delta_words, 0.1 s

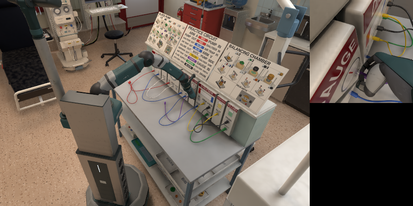R 291 996 1301, 11 70 71, 45 60 -66, 0, tips 15 36 105, 19 58 109, 6 45 63. Base. Camera 1978, 0 64 77, 100 0 0

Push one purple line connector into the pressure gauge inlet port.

R right 5 up 4 away 4 tipaway 0t505517490i503481486m500500500 B500500500
